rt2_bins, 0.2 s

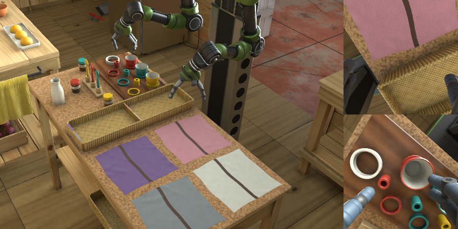R 358 -306 128, -5 -3 -100, -68 73 1, 79, tips 0 -48 146, 12 48 147, -12 49 147. L 337 222 126, 5 -1 -100, 86 -51 5, 126, tips 0 75 145, 12 -74 147, -12 -74 147. Base. Camera 1288 1381 1183, -47 -63 -61, -82 58 3

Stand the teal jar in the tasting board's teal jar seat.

0 148 115 133 131 122 122 102 128 128 128 128 128 128 128 128 128 128 128 128 128 128 128 0 128 128 128 128 128 128 128 128 128 128 128 128
